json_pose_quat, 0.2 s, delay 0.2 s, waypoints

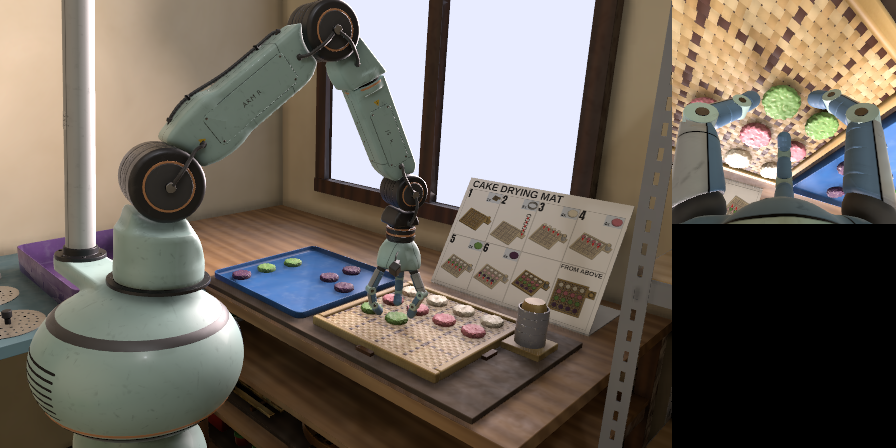R 445 -124 858, -1 1 -100, -9 100 1, 60, tips 0 -38 147, 33 19 147, -33 19 147. Base. Camera -440 -858 1349, 67 70 -26, 73 -69 2
{"arm": {"position": [0.445, -0.124, 0.858], "rotation": [0.002, 0.046, -0.999, -0.004], "gripper": 0.060, "thumb": [0.000, -0.038, 0.147], "index": [0.033, 0.019, 0.147], "middle": [-0.033, 0.019, 0.147]}, "base": [0.000, 0.000, 0.000]}

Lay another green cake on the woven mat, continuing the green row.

{"arm": {"position": [0.459, -0.047, 0.883], "rotation": [0.005, 0.049, -0.999, 0.000], "thumb": [0.000, -0.038, 0.146]}, "base": [-0.001, 0.000, 0.000]}
